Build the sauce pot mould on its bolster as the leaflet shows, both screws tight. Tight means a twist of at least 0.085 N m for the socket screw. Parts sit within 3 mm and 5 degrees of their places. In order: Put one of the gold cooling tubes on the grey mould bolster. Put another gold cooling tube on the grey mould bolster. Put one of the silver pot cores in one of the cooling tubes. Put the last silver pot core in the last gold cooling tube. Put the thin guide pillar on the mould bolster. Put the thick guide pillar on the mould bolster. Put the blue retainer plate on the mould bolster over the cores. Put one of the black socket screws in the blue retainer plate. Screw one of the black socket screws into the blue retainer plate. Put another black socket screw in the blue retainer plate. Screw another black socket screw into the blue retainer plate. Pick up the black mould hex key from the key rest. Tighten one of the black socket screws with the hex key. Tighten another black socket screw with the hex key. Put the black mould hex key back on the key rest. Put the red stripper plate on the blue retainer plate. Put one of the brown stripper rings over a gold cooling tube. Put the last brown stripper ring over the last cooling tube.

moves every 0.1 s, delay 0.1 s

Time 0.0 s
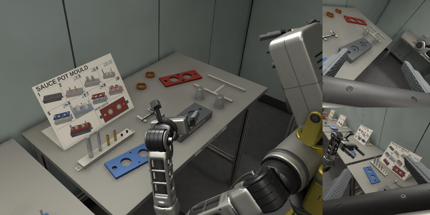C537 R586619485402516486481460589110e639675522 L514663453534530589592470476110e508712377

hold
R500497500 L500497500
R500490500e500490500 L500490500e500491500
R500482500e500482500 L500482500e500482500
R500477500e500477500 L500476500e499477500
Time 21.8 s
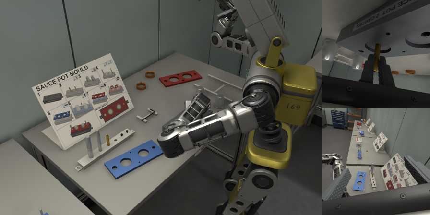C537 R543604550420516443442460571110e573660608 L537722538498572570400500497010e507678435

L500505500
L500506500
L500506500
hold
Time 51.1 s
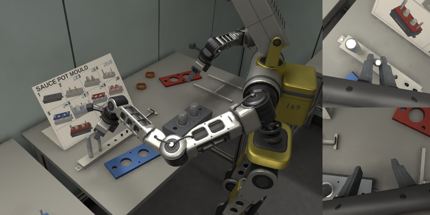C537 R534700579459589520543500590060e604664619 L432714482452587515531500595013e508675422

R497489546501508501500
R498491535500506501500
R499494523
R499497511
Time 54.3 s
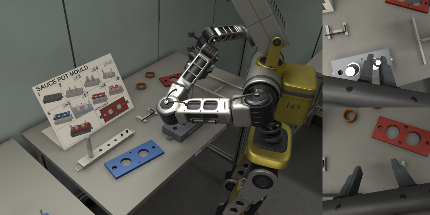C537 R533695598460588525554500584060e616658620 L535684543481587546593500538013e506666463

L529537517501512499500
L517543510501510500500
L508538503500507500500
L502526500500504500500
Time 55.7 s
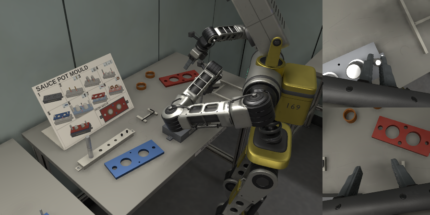C537 R533695598460588525554500584060e616658620 L546707550490587549598500520013e511677466

L500506499
L500506499
L500505499
L500505499
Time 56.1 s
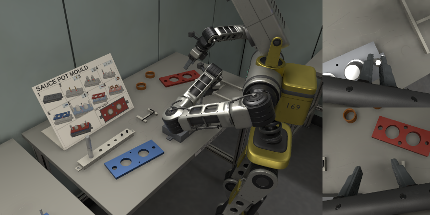C537 R533695598460588525554500584060e616658620 L546709550490586549598500520013e511678466

L500506499
L500506499
L499505499
L499505499
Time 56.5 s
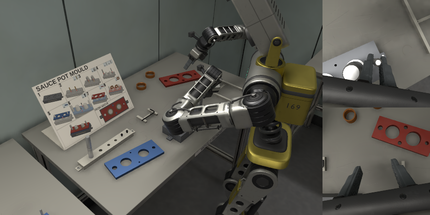C537 R533695598460588525554500584060e616658620 L546712550490586549598500520013e511680465

L500505499
L500505499
L500504499
hold
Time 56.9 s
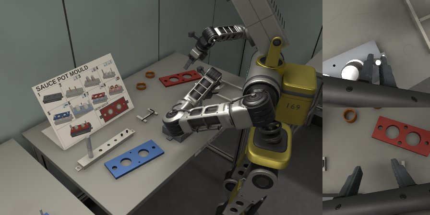C537 R533695598460588525554500584060e616658620 L546714550490586549598500520013e512681465

hold
L499501499499500500512
L499499499
L500489500
L500476500500499500500
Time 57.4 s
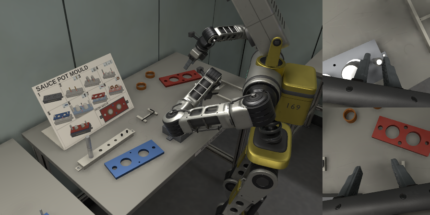C537 R533695598460588525554500584060e616658620 L546714550490587549598500520025e512681464

L494465497500496500500
L486460491500493500500
L473470482500491500500
L461484474500489500503
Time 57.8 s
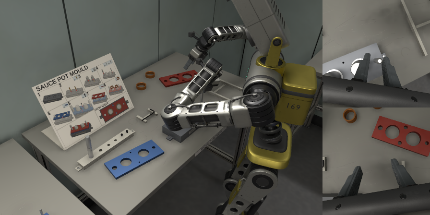C537 R533695598460588525554500584060e616658620 L543700548487587548597500526025e509674466

L455494469500489500500
L453498468500490500500
L454502469500490500500
L454503469500489500500
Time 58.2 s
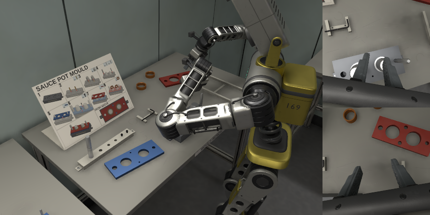C537 R533695598460588525554500584060e616658620 L525696536480587546591500540028e505672450

L453503468500488500500
L453503468499487500500
L454503468499486500500
L454503468500486500503
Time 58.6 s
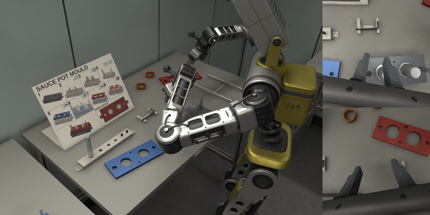C537 R533695598460588525554500584060e616658620 L505697522472587541583500556028e505672432

L453503468500487500500
L454503468500487500500
L454503468500486501500
L454503468500486501500
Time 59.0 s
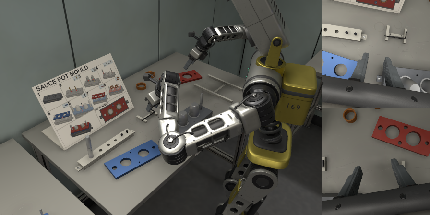C537 R533695598460588525554500584060e616658620 L485699508465587535570499571031e508670419

L454503468500487500500
L454503468500488500500
L454503468499488500500
L455503468500488501503
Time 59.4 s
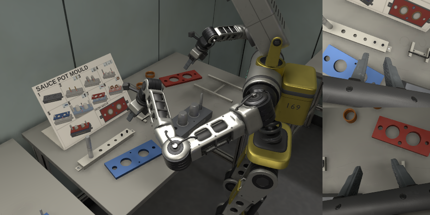C537 R533695598460588525554500584060e616658620 L464700494459587528555499584031e510669412

L455503468500489501500
L455503468500490500500
L456502469500490500500
L459502471500492501500
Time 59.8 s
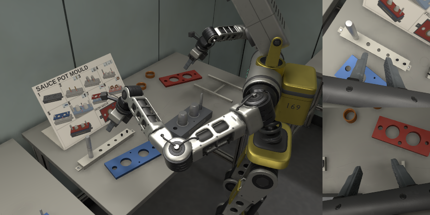C537 R533695598460588525554500584060e616658620 L445701480455587520540500592034e510668411

L469501478500494501500
L479501486
L490500494500498500500
hold
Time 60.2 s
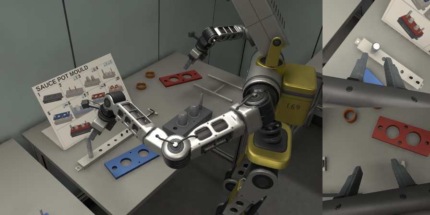C537 R533695598460588525554500584060e616658620 L431702470453587516532500595034e509666413

hold
hold
L495508502500501501500
L491515505
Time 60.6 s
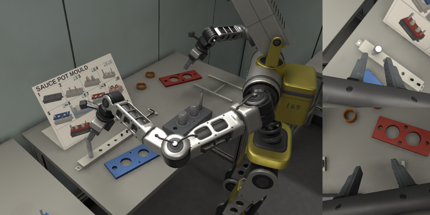C537 R533695598460588525554500584060e616658620 L430702470453587516531500595034e509666413

L488522506
L487523505499500501500
L489521504
L492515503
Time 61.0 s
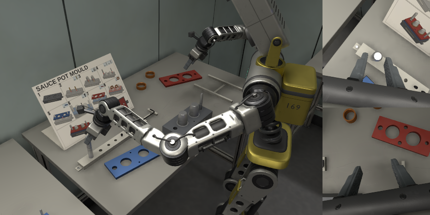C537 R533695598460588525554500584060e616658620 L425710472452586516531500595034e508669418

L495508501
hold
hold
L500499500500500500466
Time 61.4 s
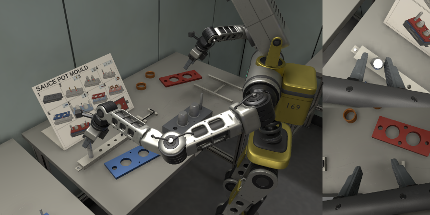C537 R533695598460588525554500584060e616658620 L423715472452586515531501595034e507670421

L500500500
hold
hold
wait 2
L501489500500501500500
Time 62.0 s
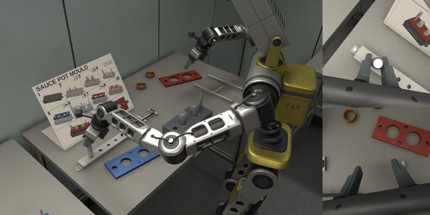C537 R533695598460588525554500584060e616658620 L423714472452586515532501595020e507670421

L504477502500502500500
L518470509500505500500
L536473517500508500500
L546481521500508500500
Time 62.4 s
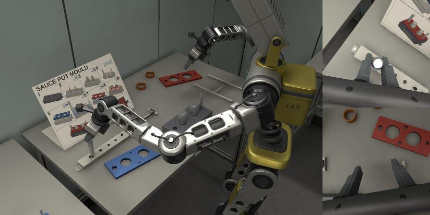C537 R533695598460588525554500584060e616658620 L426707474453587517535501594020e507668418

L550489523500508500500
L552496523500508500500
L553499523500508500500
L553499524500508499500
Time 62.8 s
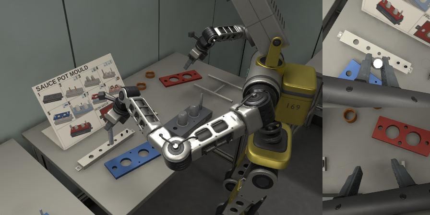C537 R533695598460588525554500584060e616658620 L447702484455586522546501589020e510668411

L553499525501509499500e502501497
L552499524501510500500
L552499523500509500500
L553500524500509500500
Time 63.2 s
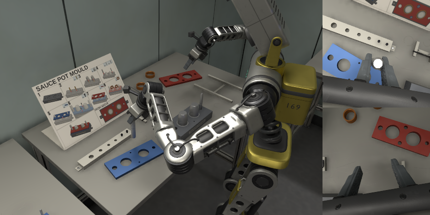C537 R533695598460588525554500584060e616657620 L469701494458586529557501582020e511669410

L553500525500508500500
L553500524500507499500
L552500524500506499500
L551502523500507500500
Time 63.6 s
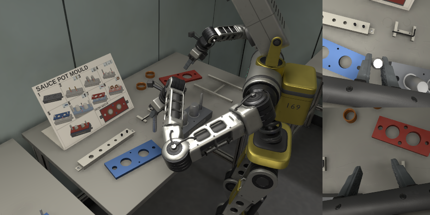C537 R533695598460588525554500584060e616657620 L492701504462586533567501575020e510672416

L547504521500507500500
L533508514500506500500
L517511508501504500500
L506507503
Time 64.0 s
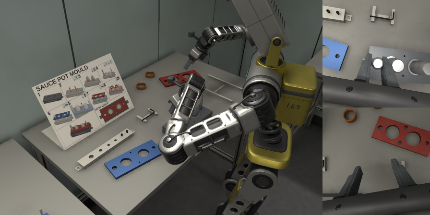C537 R533695598460588525554500584060e616657620 L511704512465586536573501568020e508677427

L502502500500501499500
hold
hold
hold
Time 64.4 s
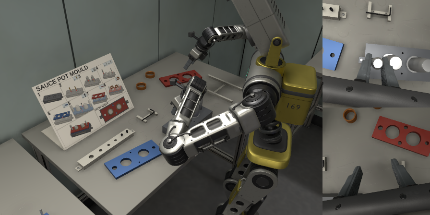C537 R533695598460588525554500584060e616657620 L513706513467587537575500566020e509678427

L499499501
hold
L499501501
L500504500
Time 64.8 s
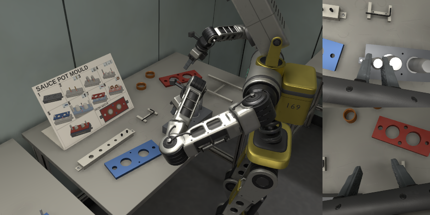C537 R533695598460588525554500584060e616657620 L512706513466586537575500567020e509678427

L500506500
L500505500
L499505500500500501500
L500505500
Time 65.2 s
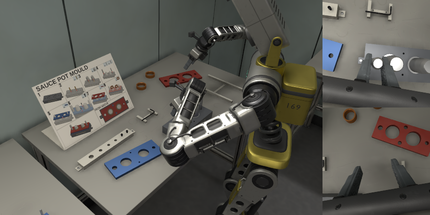C537 R533695598460588525554500584060e616657620 L513708513467587537575500566020e509679427

L499505499
L499505499
L499505500
L499505500
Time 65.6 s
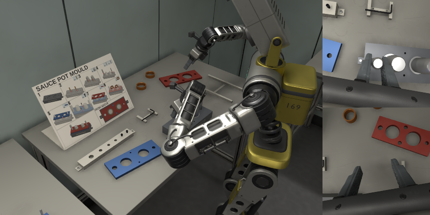C537 R533695598460588525554500584060e616657620 L513711513467586538575500566020e510680426

L499505500
L499505500
L499505500
L499504500
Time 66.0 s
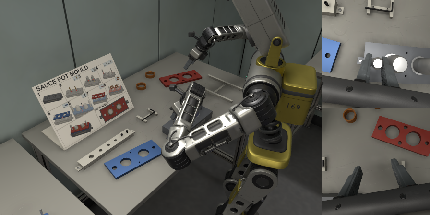C537 R533695598460588525554500584060e616657620 L513713513467586538575500566020e510681425

hold
hold
L499500500500500501511
L499498500
L500489500500500500500
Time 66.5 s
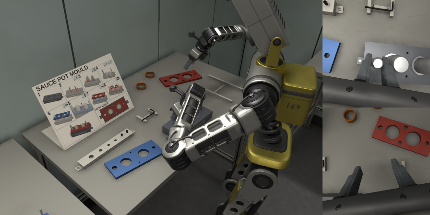C537 R533695598460588525554500584060e616657620 L512714513466586538575500566028e511682425

L501478499499501500510e492486504
L498466497496507501500
L493461493491514502512
L482472483486522503500
